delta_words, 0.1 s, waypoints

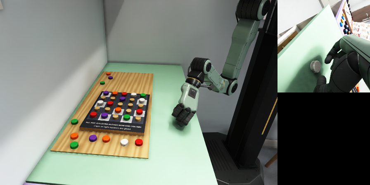R 176 509 671, -45 89 5, -12 0 -99, 21, tips 22 28 129, 23 84 130, 8 52 90, -13 49 80. Base. Camera 527, 0 48 88, 100 -1 0

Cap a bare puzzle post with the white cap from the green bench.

R right 6 up 2 tipnear 2 tipright 20 open 1t500500500i500500500m500500499r500500500
